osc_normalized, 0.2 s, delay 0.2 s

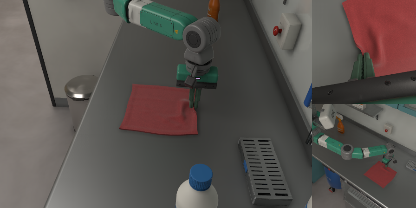R 587 303 24, 0 0 -100, -3 -100 0, 2. Base. Camera 1273 245 577, -77 -6 -63, -9 100 0

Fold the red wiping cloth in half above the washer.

[-0.004, -0.006, 0.010, 0.000, 0.000, 0.000, 1.00, 0.000, 0.000, 0.000]
